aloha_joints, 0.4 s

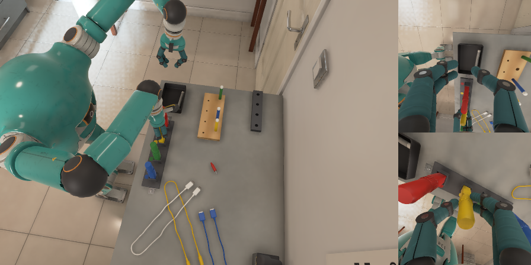R joints 147 49 -97 108 116 -76 142, 436 -13 118, 0 0 -100, 51 -86 0, 21, tips 0 -19 146, 12 18 147, -12 19 147. L joints 143 86 -88 110 -59 101 56, 434 249 195, -13 0 -99, 99 0 -13, 24, tips 0 21 145, 12 -20 146, -12 -20 147. Torso joints 330. Base. Camera 639 -433 948, -6 46 -89, 99 15 2
[2.489, 1.497, -1.544, 1.918, -1.023, 1.755, 0.971, 0.19, 0.000, 0.021, 0.145, 0.012, -0.020, 0.146, -0.012, -0.020, 0.147, 2.567, 0.857, -1.690, 1.881, 2.025, -1.321, 2.485, 0.16, 0.000, -0.019, 0.146, 0.012, 0.018, 0.147, -0.012, 0.019, 0.147, 0.330, 0.000, 0.000, 0.000]

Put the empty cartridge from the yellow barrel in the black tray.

[2.490, 1.496, -1.543, 1.917, -1.022, 1.756, 0.971, 0.19, 0.000, 0.022, 0.146, 0.012, -0.019, 0.146, -0.012, -0.020, 0.147, 2.474, 0.868, -1.568, 1.888, 1.966, -1.407, 1.688, 0.01, 0.000, 0.006, 0.134, 0.012, 0.001, 0.140, -0.012, -0.001, 0.140, 0.330, 0.000, 0.000, 0.000]
